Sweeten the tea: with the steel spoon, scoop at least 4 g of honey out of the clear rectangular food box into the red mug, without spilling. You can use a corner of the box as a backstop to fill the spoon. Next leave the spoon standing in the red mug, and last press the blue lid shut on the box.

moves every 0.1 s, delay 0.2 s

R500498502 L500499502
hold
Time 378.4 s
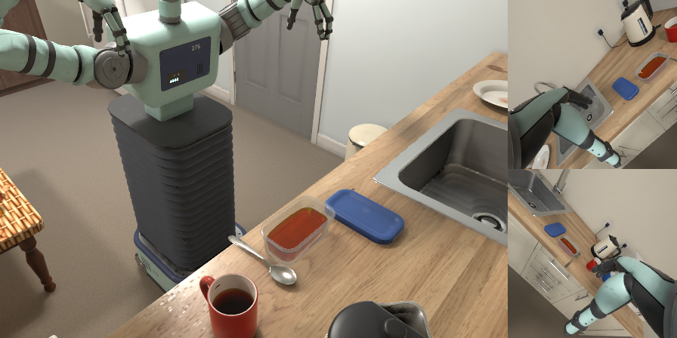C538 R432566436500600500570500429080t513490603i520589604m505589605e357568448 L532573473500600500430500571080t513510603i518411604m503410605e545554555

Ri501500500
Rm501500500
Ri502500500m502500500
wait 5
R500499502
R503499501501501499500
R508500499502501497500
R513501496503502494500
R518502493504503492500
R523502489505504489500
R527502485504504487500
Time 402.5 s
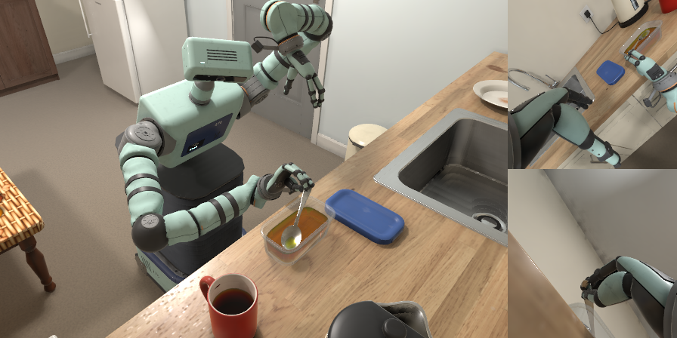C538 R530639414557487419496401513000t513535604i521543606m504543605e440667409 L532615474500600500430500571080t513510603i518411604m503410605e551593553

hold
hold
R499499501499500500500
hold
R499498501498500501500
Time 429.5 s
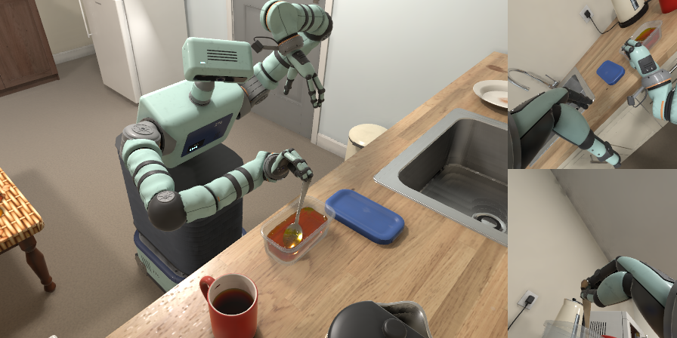C538 R528632412546501411480403488000t514534604i520543606m507542605e450653411 L532615474500600500430500571080t513510603i518411604m503410605e551593553

R500508504493500503500t498527486m497492495
R501508505492500503500
R501508506491500503500m499490494
R501507506491500503500m501489493
R501506506493500502500
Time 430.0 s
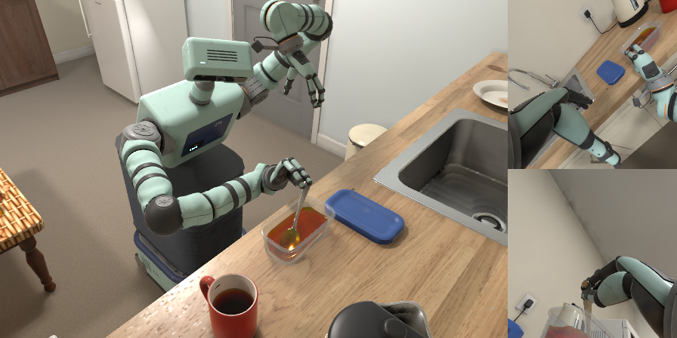C538 R529637413546492412485401501000t513534604i520543606m501542605e449656411 L532615474500600500430500571080t513510603i518411604m503410605e551593553

R500503504496500501500
Rm498491495
hold
hold
Rm499489494
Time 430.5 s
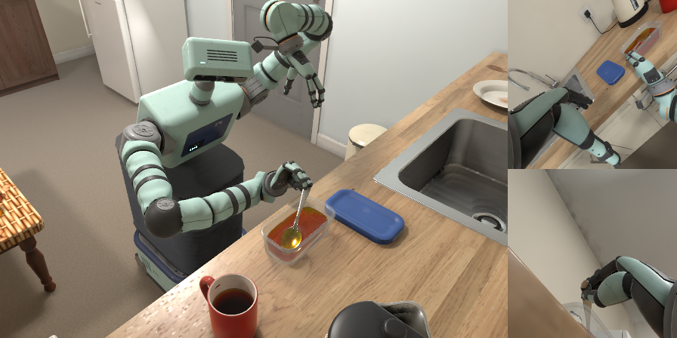C538 R529639414546488412487401507000t513535604i520543606m505543605e449657411 L532615474500600500430500571080t513510603i518411604m503410605e551593553

hold
R500498501
hold
hold
R499498501
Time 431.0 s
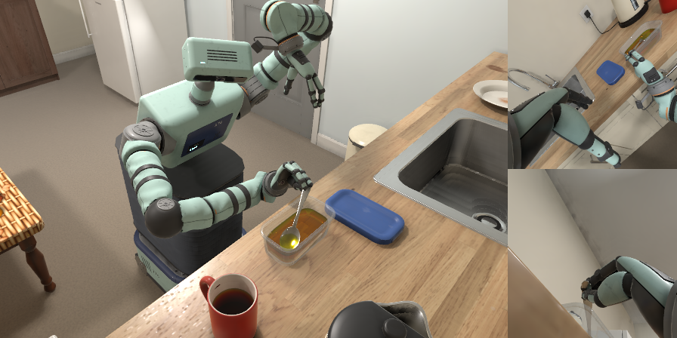C538 R530639414546488412487401507000t512535604i520543606m505543605e449657411 L532615474500600500430500571080t513510603i518411604m503410605e551593553

hold
hold
hold
hold
hold
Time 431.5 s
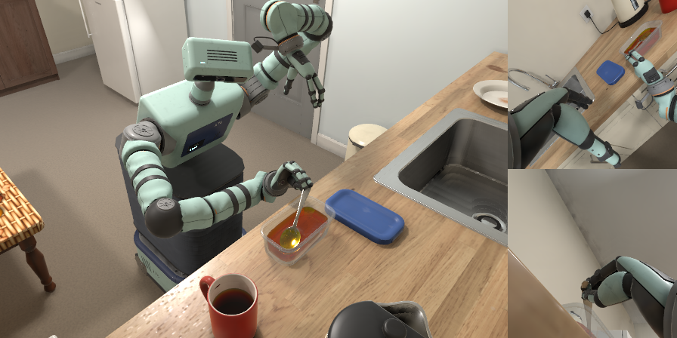C538 R530639414546488412487401507000t512535604i520543606m505543605e449657411 L532615474500600500430500571080t513510603i518411604m503410605e551593553

hold
hold
hold
hold
hold
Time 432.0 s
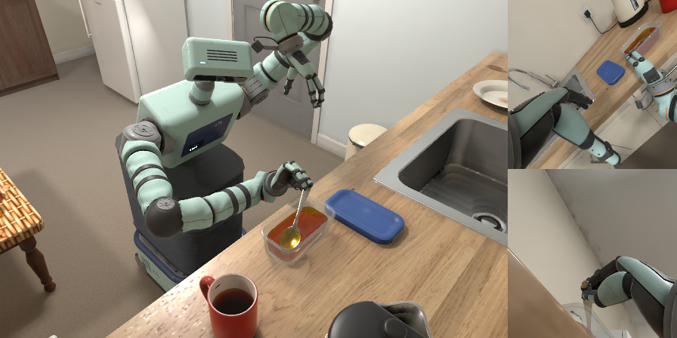C538 R530639414546488412487401507000t512535604i520543606m505543605e449657411 L532615474500600500430500571080t513510603i518411604m503410605e551593553

hold
hold
hold
hold
hold
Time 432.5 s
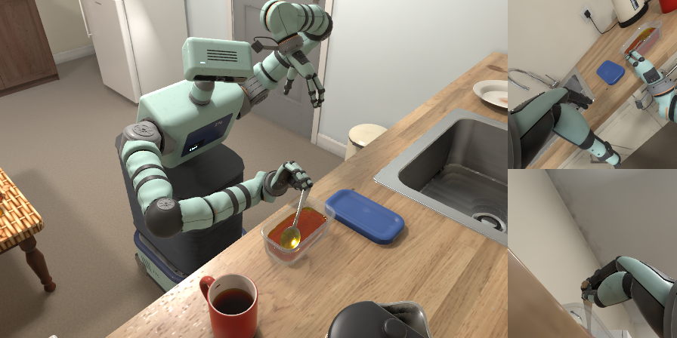C538 R530639414546488412487401507000t512535604i520543606m505543605e449657411 L532615474500600500430500571080t513510603i518411604m503410605e551593553

hold
hold
hold
hold
hold
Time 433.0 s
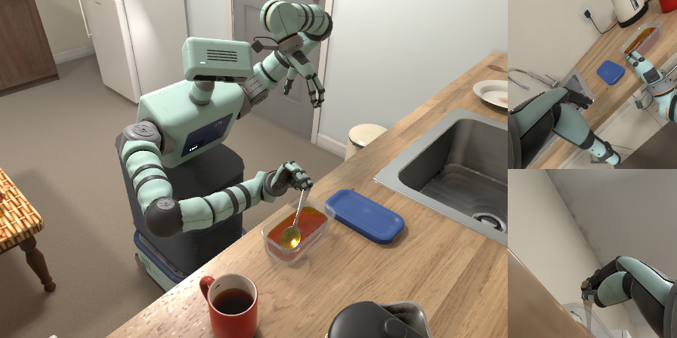C538 R530639414546488412487401507000t512535604i520543606m505543605e449657411 L532615474500600500430500571080t513510603i518411604m503410605e551593553

hold
hold
hold
hold
hold
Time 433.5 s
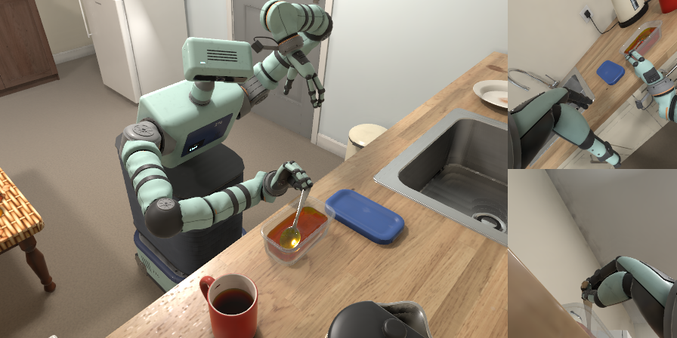C538 R530639414546488412487401507000t512535604i520543606m505543605e449657411 L532615474500600500430500571080t513510603i518411604m503410605e551593553

hold
hold
hold
hold
hold
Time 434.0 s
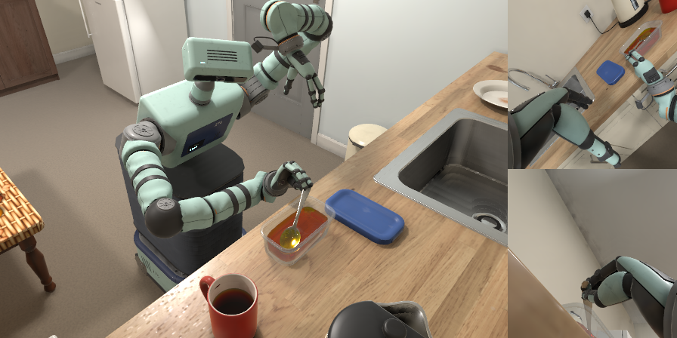C538 R530639414546488412487401507000t512535604i520543606m505543605e449657411 L532615474500600500430500571080t513510603i518411604m503410605e551593553

hold
hold
hold
hold
hold
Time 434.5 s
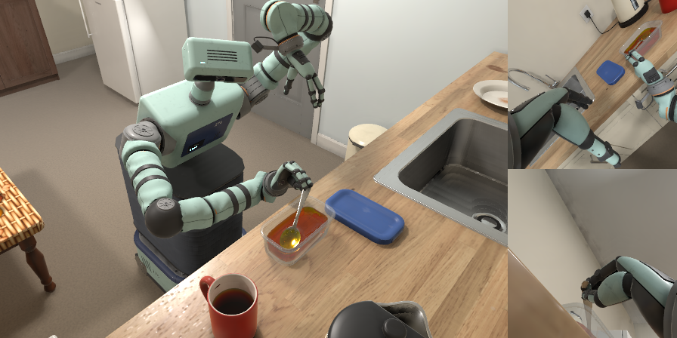C538 R530639414546488412487401507000t512535604i520543606m505543605e449657411 L532615474500600500430500571080t513510603i518411604m503410605e551593553

hold
hold
Ri495483491m499488493
hold
hold
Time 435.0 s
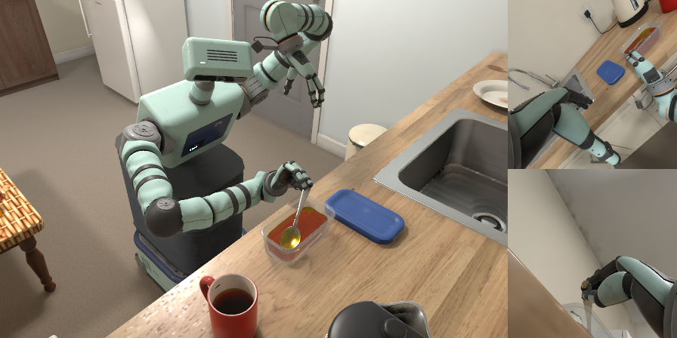C538 R530639414546488412487401507000t512535604i520543606m505543605e449657411 L532615474500600500430500571080t513510603i518411604m503410605e551593553

Rt501526486m498490494
hold
hold
hold
hold
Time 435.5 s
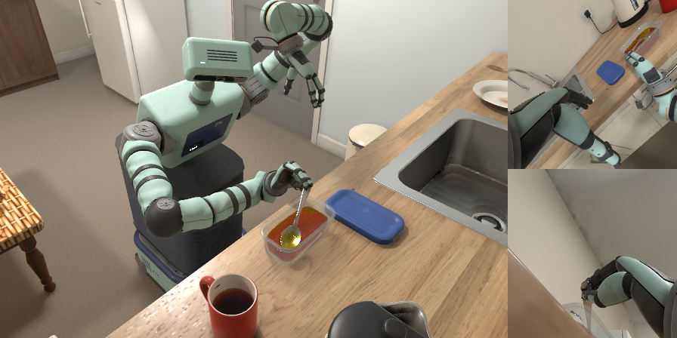C538 R530639414546488412487401507000t512534604i520542605m507543605e449657411 L532615474500600500430500571080t513510603i518411604m503410605e551593553

hold
hold
hold
hold
Rt502526487m497489494
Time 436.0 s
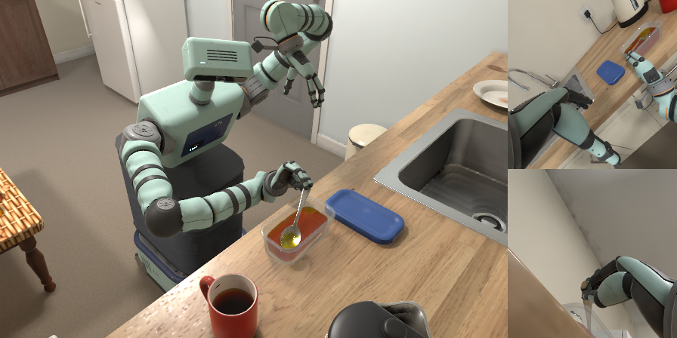C538 R530639414546488412487401507000t512534604i520542605m507543605e449657411 L532615474500600500430500571080t513510603i518411604m503410605e551593553

hold
hold
Rm499487493
hold
hold
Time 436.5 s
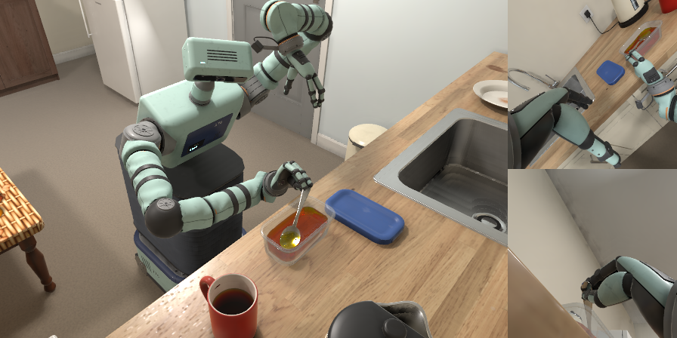C538 R530639414546488412487401507000t512534604i520542605m505543605e449657411 L532615474500600500430500571080t513510603i518411604m503410605e551593553

hold
hold
hold
hold
R499499501497500501500e500495500
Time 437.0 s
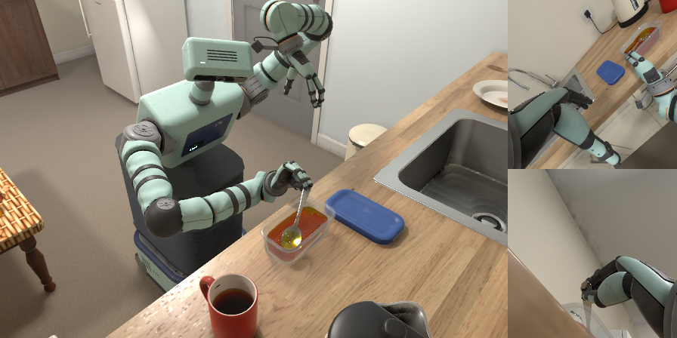C538 R530639414546488412487401507000t512534604i520542605m507543606e449657411 L532615474500600500430500571080t513510603i518411604m503410605e551593553

R499500501494500503500
R499501500493500503500t503527487i495484492
R499502500493500503500
R499501501493500503500
R499500501493500503500
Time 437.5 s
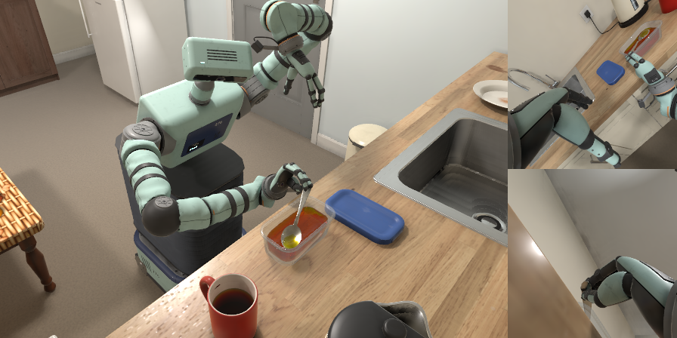C538 R530640414547481414492402518000t513534604i520542605m507543606e447656410 L532615474500600500430500571080t513510603i518411604m503410605e551593553

R499500500493500503500
R499500500493500503500
R500500501492500503500
R500499501492500502500
R499497501494500502500
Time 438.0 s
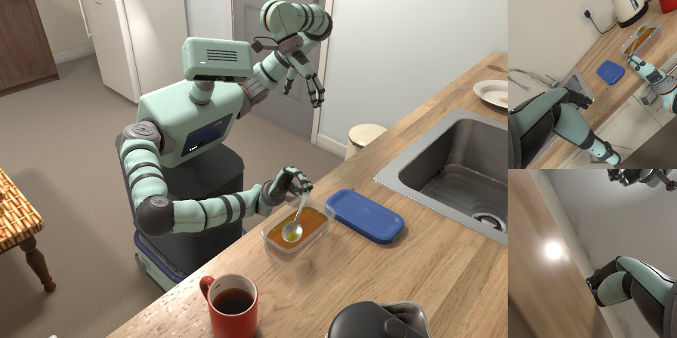C538 R530641414548473417498405530000t513534604i520542605m507543606e445654409 L532615474500600500430500571080t513510603i518411604m503410605e551593553

R499494501495500502500
R499490501496499501500e499489500
R499487501t504527486m497487492
R499486501
R499488501
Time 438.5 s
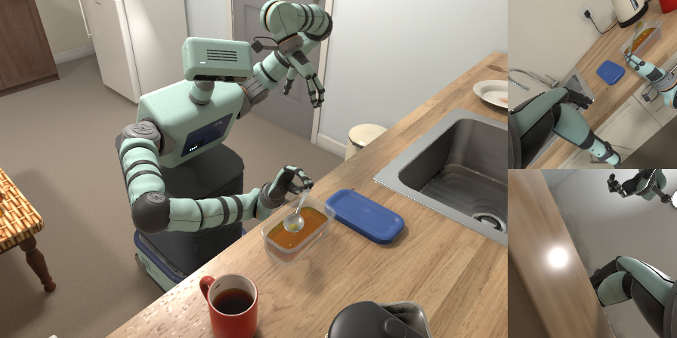C538 R530637414550467420500407538000t513534604i520542605m507543606e443650409 L532615474500600500430500571080t513510603i518411604m503410605e551593553

R499492501499500501500
hold
hold
hold
hold
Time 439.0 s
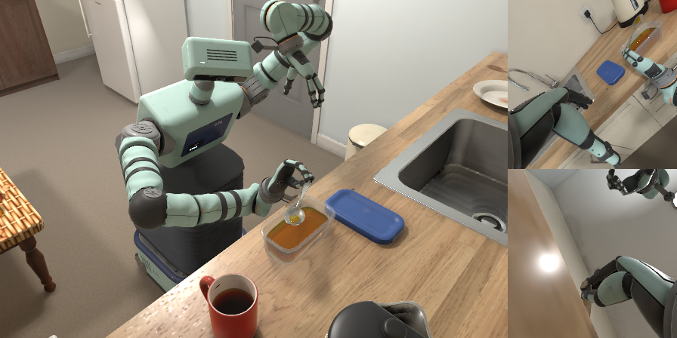C538 R530634414550467420501408538000t513534604i520542605m506543606e442648409 L532615474500600500430500571080t513510603i518411604m503410605e551593553

hold
hold
hold
hold
hold
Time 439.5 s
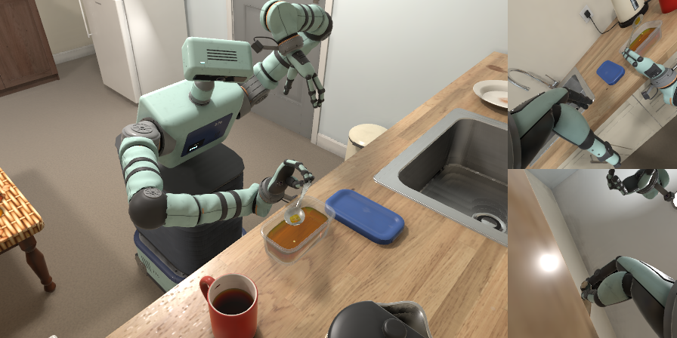C538 R530634414550467420501408538000t513534604i520542605m506543606e442648409 L532615474500600500430500571080t513510603i518411604m503410605e551593553

hold
hold
hold
hold
Re501509500
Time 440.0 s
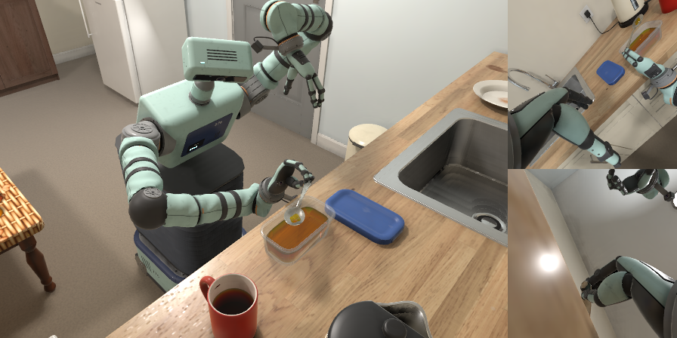C538 R530634414550467420501408538000t513534604i520542605m506543606e442648409 L532615474500600500430500571080t513510603i518411604m503410605e551593553

Re497525498
Re495537498
R499499501e495541501
Re496543504
Re497543507
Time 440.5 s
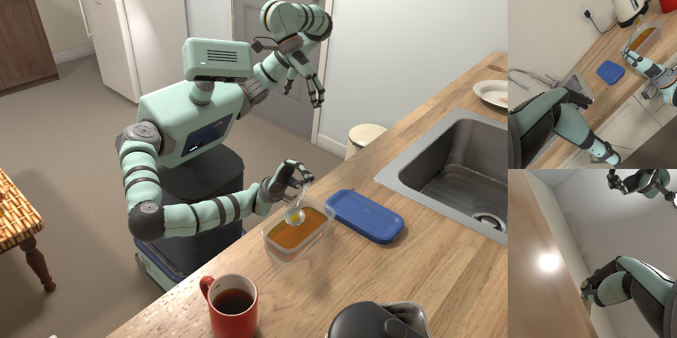C538 R530634414550468420501407538000t513534604i520542605m506543606e440662408 L532615473500600500430500571080t513510603i518411604m503410605e551593553

Re499544510
Rt504527486i495485492m498486491e501544514
R498498500500500499500e501538515
R493494496501498497500e496518507
R487490492501495496500
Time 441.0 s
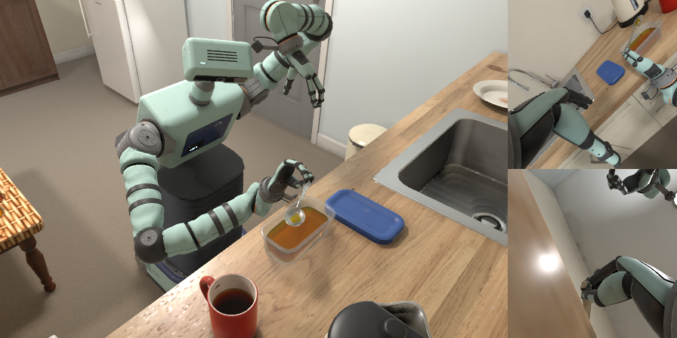C538 R529634413550468420500407537000t513534604i520543605m505543605e438685414 L532615474500600500430500571080t513510603i518411604m503410605e551593553

R481487488502493494500
R475486482504492493500
R469487476503489494500
R463489473502487496500
R459494471501485498500
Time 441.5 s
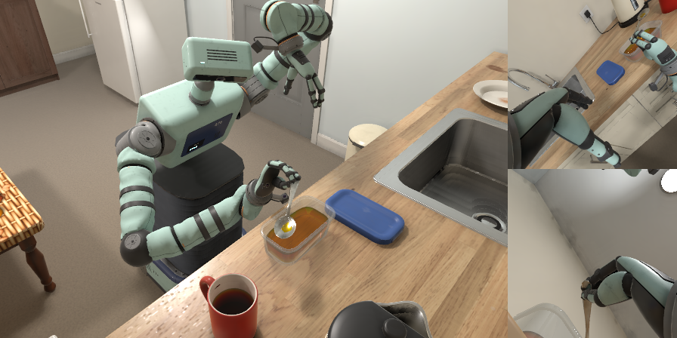C538 R516628403560466428485406531000t513535604i520543605m504543605e425680410 L532615474500600500430500571080t513510603i518411604m503410605e551593553

R458497471501484499500e442465497
R459498471500485499500e447463503
R459498470500485499500e454463508
R458497470500485500500
R458497472500485500500
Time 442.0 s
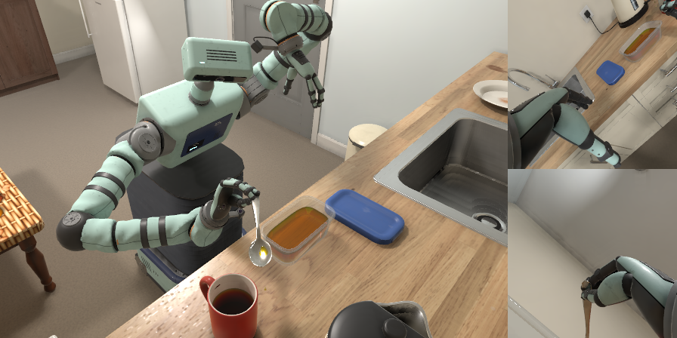C538 R493627388579467449475406523000t513535604i520543606m504543605e393660410 L532615474500600500430500571080t513510603i518411604m503410605e551593553

R461497474500486499500
R467495477502488500500
R476488483507490503500
R485482488512492505500
R491480491514493505500i495483492m499488492
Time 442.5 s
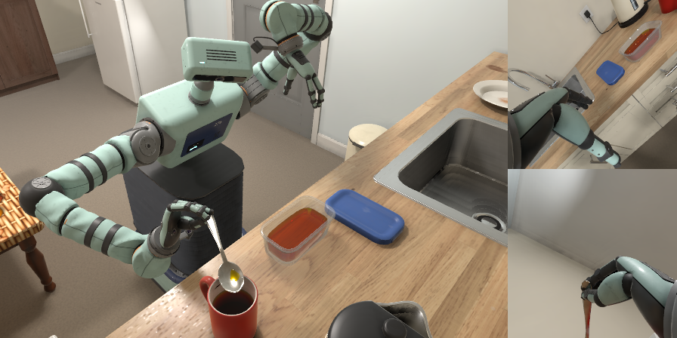C538 R475624376590473467474404509000t513535604i520543606m504543605e380642418 L532615473500600500430500571080t513510603i518411604m503410605e551593553

R494479493514494506500
R495479493514495507500
R495479493514495507500
R498479493514495508500
R501480492514496509500
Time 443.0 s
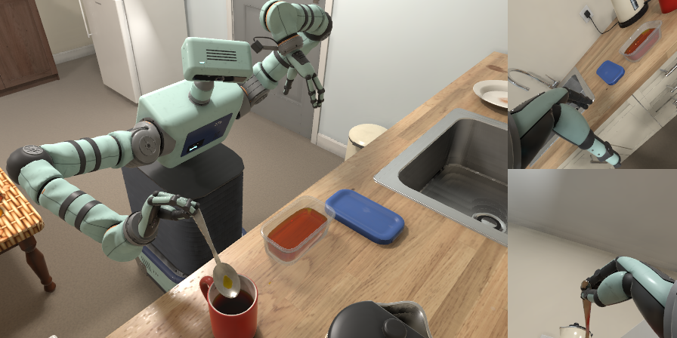C538 R473614371596493474487403479000t514534604i520543606m507543605e376627426 L532615473500600500430500571080t513510603i518411604m503410605e551593553

R502482490514497509500
R503483489514497509500
R504484489514496510500
R505485489513496510500
R503485488512497510500
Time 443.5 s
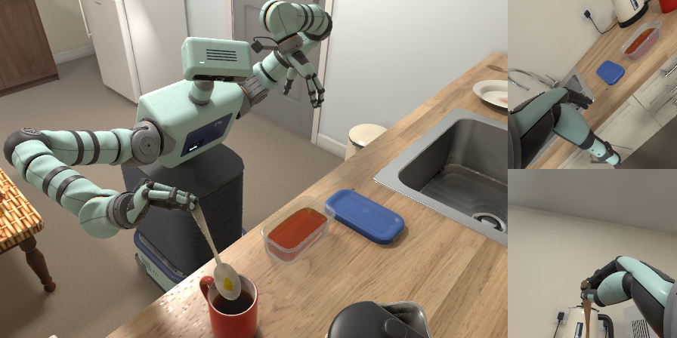C538 R475607365597514482505411455000t514534604i520543606m507542605e375622430 L532615473500600500430500571080t513510603i518411604m503410605e551593553

R500484486513499509500
R500484486513500508500
R504486490512498508500e532458514
R506489495510497507500e534466511
R504492497507498505500e527479507
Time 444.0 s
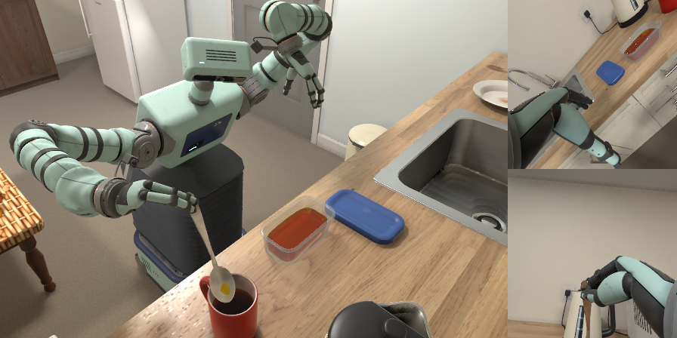C538 R476599357594535494522428434000t514534604i520543606m507543605e384612432 L531615474500600500430500571080t513510603i518411604m503410605e551593553

R501495498503499503500e516491502
R500497501
R499498502500501500500
hold
hold
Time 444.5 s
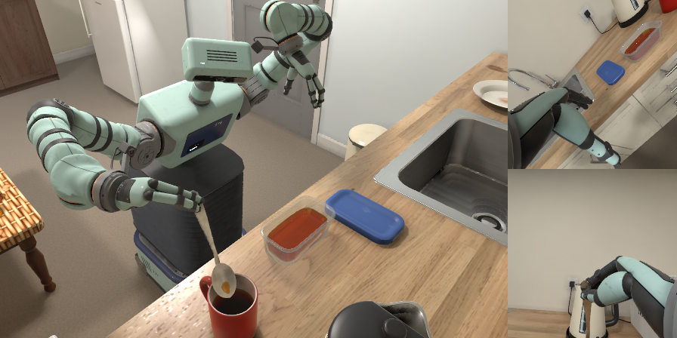C538 R477599356592538497526433431000t514534604i520543606m507543605e391606434 L532615473500600500430500571080t513510603i518411604m503410605e551593553

hold
hold
R499498503
R500497504
hold
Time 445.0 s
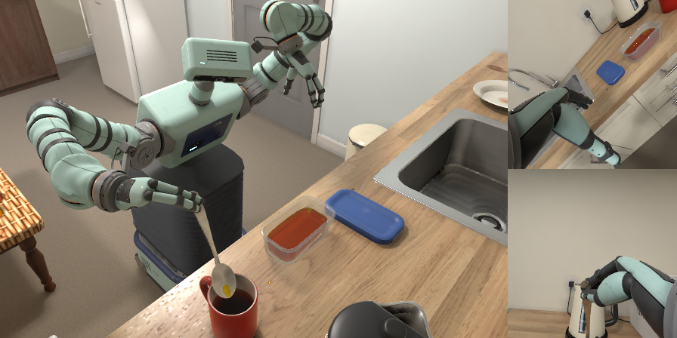C538 R477599356592538496525433431000t514534604i520543606m507543605e391606434 L532615473500600500430500571080t513510603i518411604m503410605e551593553

R500498503
hold
R499498502
hold
hold
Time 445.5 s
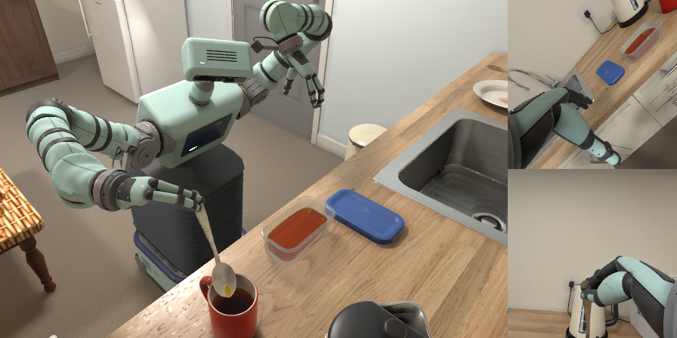C538 R477599357592538496525433431000t514534604i520543606m507543605e391606434 L532615473500600500430500571080t513510603i518411604m503410605e551593553

Rt502527486i495485492m497488493
hold
hold
hold
hold
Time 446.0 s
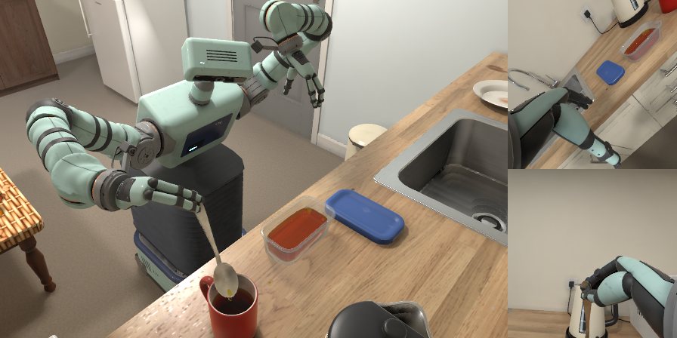C538 R477599357592538496525433431000t513534604i521542605m505543605e391606434 L532615473500600500430500571080t513510603i518411604m503410605e551593553

hold
hold
hold
hold
hold
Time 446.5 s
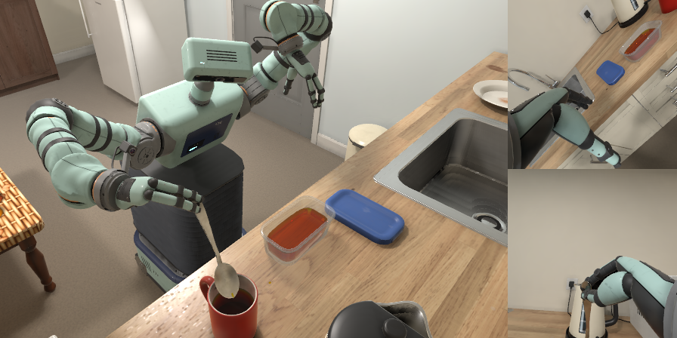C538 R477599357592538496525433431000t513534604i521542605m505543605e391606434 L532615473500600500430500571080t513510603i518411604m503410605e551593553

hold
hold
hold
hold
hold
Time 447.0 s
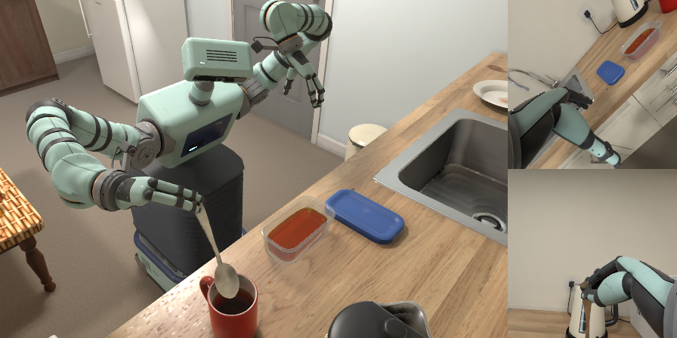C538 R477599357592538496525433431000t513534604i521542605m505543605e391606434 L532615473500600500430500571080t513510603i518411604m503410605e551593553

hold
hold
hold
hold
hold
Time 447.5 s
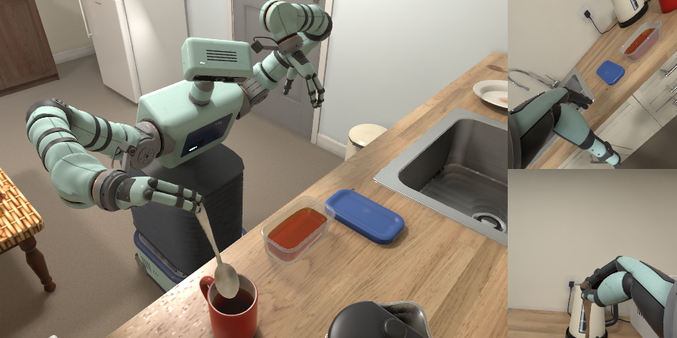C538 R477599357592538496525433431000t513534604i521542605m505543605e391606434 L532615473500600500430500571080t513510603i518411604m503410605e551593553

hold
R497499507496500497500
R494501511492501494500t504527486m499488493
R492502513490502493500
R490502514489502492500
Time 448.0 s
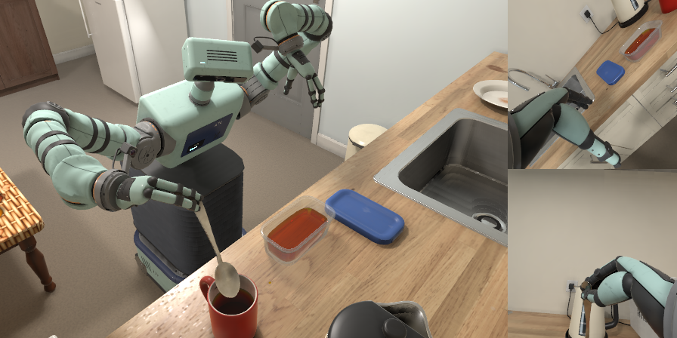C538 R476599359594533492520426436000t513534604i521542605m505543605e385611432 L532615474500600500430500571080t513510603i518411604m503410605e551593553

R494502516489501492500e480538486
R499504518490500494500e490522493
R499505518490501494500
R499507518489503493500
R499509518487506492500
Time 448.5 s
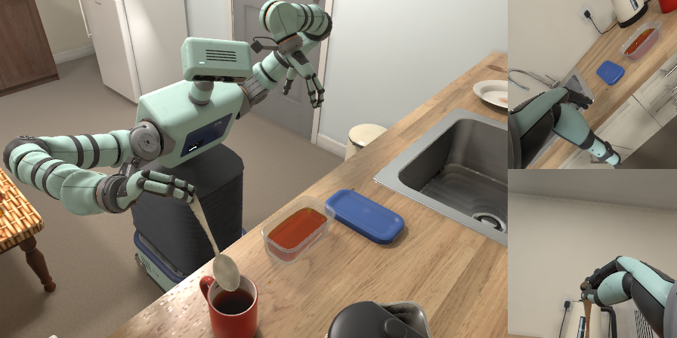C538 R474601366597519485509414450000t513534604i521542605m504543605e374626428 L532615474500600500430500571080t513510603i518411604m503410605e551593553

R500511518487508492500
R503513517487509492500
R506513518487509493500
R509512521488510494500
R518509525491512496500t504527485i494484492
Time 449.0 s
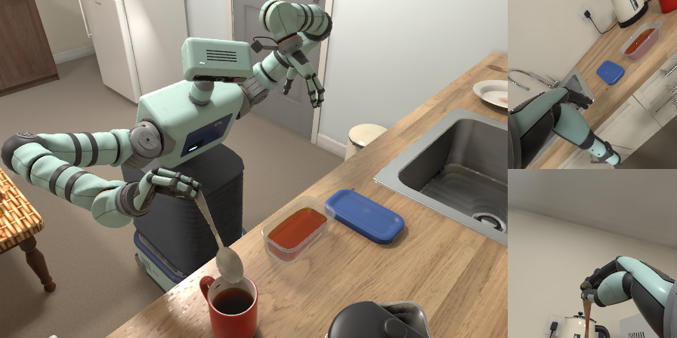C538 R475608375595500468490404472000t513534604i521543605m504543605e373626429 L532615473500600500430500571080t513510603i518411604m503410605e551593553

R528505529494513498500
R534502531497513499500
R537501533499514500500e540537465
R539500534499515500500
R540499534498515500500t503526486i495482491
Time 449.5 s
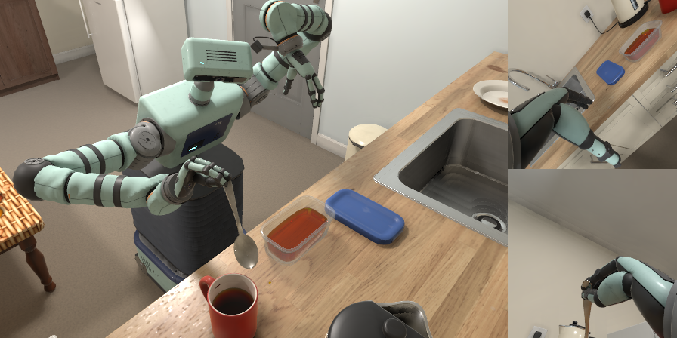C538 R491611389584492446481403484000t513535604i520544606m504543605e385639416 L532615473500600500430500571080t513510603i518411604m503410605e551593553

R540500533499515501500
R539500533499514501500
R538501533499514500500
R537504532500514500500
R535507531501513500500e569519516
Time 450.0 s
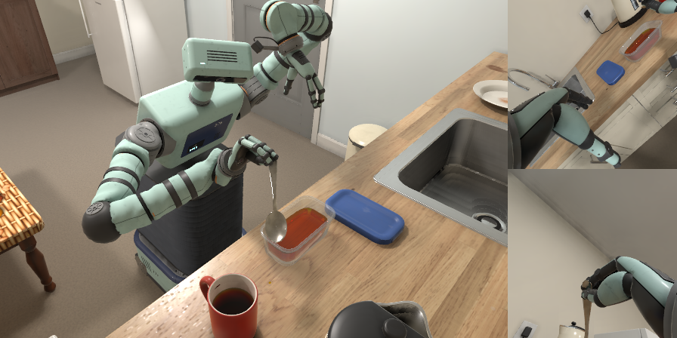C538 R513612405565492425478403491000t513535604i520544606m504543605e426657405 L532615473500600500430500571080t513510603i518411604m503410605e551593553

R531510530501512500500e560518522
R525512527501511500500e550520524
R522513523502510500500e542520525
R518511518502508499500e532516523
R513507513501505499500e521510517
